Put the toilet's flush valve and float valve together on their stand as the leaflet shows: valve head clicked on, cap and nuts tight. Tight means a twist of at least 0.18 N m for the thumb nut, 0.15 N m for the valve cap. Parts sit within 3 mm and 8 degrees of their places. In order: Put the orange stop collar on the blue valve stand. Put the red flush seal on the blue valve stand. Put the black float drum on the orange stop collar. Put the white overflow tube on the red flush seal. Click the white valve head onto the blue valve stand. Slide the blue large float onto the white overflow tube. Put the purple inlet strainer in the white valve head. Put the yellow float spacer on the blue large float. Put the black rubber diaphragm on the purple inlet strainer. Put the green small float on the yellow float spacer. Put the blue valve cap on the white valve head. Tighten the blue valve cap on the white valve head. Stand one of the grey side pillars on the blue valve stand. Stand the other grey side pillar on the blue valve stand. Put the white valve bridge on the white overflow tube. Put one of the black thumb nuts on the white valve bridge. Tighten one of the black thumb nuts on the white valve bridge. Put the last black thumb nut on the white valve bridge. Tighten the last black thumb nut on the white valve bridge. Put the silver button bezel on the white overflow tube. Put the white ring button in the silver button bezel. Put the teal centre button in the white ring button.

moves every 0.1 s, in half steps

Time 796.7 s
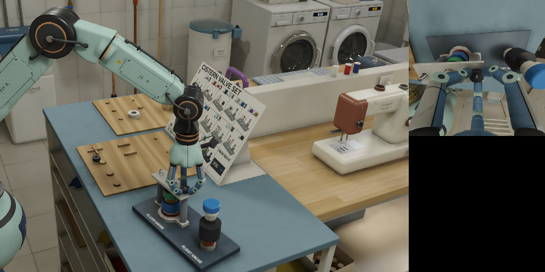C527 R498682524500600501512501401020t500482646i516508646m487511646e420580527

R502498502498504500500
hold
R502498502500504500500i466484475m525475476
hold
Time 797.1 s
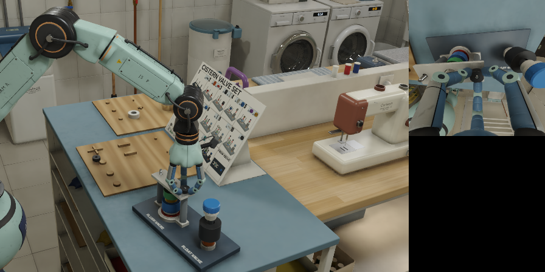C527 R498681524500600500510500401020t500482646i517508646m486510646e420580527

R502500502500504500500
R502500502500504500500
R502498500500504500500
R502500500500504500500
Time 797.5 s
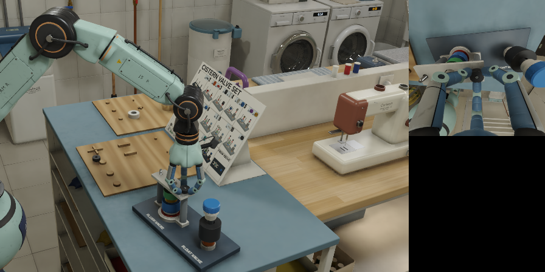C527 R498682524500600500509500400019t500482646i517508646m486508646e420580527

R502500500500504500500
R500500500500500500500
Rt501526484i466485475m527481478
Rt501526484m527483479
